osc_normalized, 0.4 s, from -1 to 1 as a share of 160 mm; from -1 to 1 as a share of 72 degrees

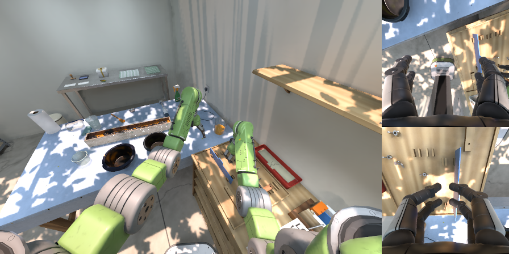R 544 -284 157, -1 0 -100, -35 94 0, 14, tips 19 -14 146, 18 15 146, -18 15 146, -18 -15 147. L 636 -38 293, 0 0 -100, 0 -100 0, 126, tips 18 74 147, 18 -74 147, -18 -74 147, -18 74 147. Base. Camera 118 -6 841, 73 -4 -69, -6 -100 0

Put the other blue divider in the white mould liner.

[0.137, 0.291, -0.150, 0.000, 0.000, 0.000, 0.79, 0.000, 0.000, 0.000, 0.000, 0.000, 0.000, 0.000, 0.000, 0.000, 0.000, 0.000, 0.000, 0.000, 0.000, 0.000, 0.000, 0.000, 0.000, -1.00, 0.000, 0.000, 0.000, 0.000, 0.000, 0.000, 0.000, 0.000, 0.000, 0.000, 0.000, 0.000, 0.000, 0.000, 0.000]
